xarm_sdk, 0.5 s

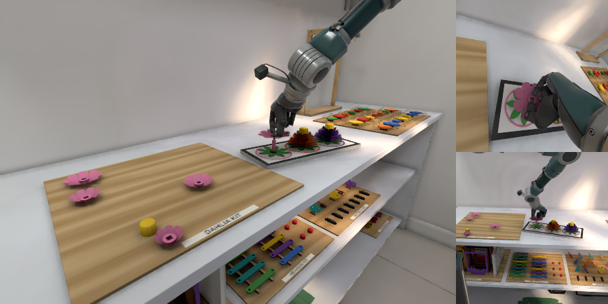R 369 -455 64, 11 10 -99, 62 -79 -1, 6, tips 17 32 106, 18 64 107, 6 44 68, -10 41 60, -22 40 55. Base. Camera 100 158 261, 54 -77 -35, -82 -57 -2
arm.set_servo_cartesian([368.7, -454.7, 64.0, -179.2, -8.5, 37.9])
arm.set_gripper_position(55)
arm.move_thumb(17.5, 32.4, 106.0)
arm.move_index(17.7, 63.6, 107.2)
arm.move_middle(6.5, 43.7, 67.8)
arm.move_ring(-9.7, 41.4, 60.4)
arm.move_little(-21.6, 40.5, 54.5)
base.move(0.0, 0.0, 0.0)

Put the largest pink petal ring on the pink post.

arm.set_servo_cartesian([368.6, -454.6, 55.9, -179.3, -8.5, 37.9])
arm.set_gripper_position(29)
arm.move_thumb(17.6, 34.4, 105.1)
arm.move_index(17.7, 61.7, 106.3)
arm.move_middle(6.5, 43.7, 67.9)
arm.move_little(-20.7, 40.7, 53.9)
